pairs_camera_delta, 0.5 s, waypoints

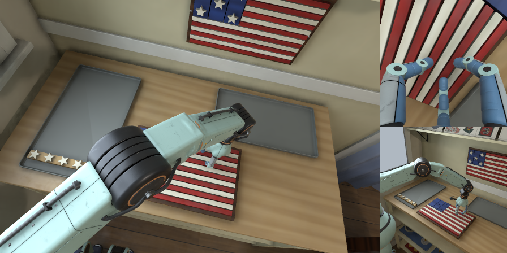R 70 108 810, -24 50 83, 20 -82 54, 40, tips 0 -29 146, 24 14 146, -24 14 147. Base. Camera 1647, 10 -46 -88

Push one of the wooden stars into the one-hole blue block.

position x=-50 y=-9 z=-28 rotation rx=+0.6 ry=+1.4 rz=+0.4 grip=+1 thumb thumb_x=+0 thumb_y=+0 thumb_z=+0 index index_x=+0 index_y=+0 index_z=+0 middle middle_x=+0 middle_y=+0 middle_z=+0 | base forward=+0 left=+0 turn_left=+0.0
